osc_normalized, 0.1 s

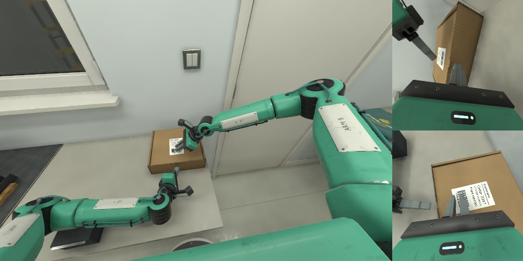R 574 17 124, 13 67 -73, 99 -9 9, 11. L 477 30 74, 88 -26 -39, -41 -1 -91, 0. Base. Camera 137 -13 647, 72 -11 -69, -15 -99 0

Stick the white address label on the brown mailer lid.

[-0.005, -0.025, 0.048, -0.025, -0.004, -0.013, 0.08, -0.031, 0.011, 0.022, -0.003, -0.013, -0.015, 0.27, 0.000, 0.000, 0.000]
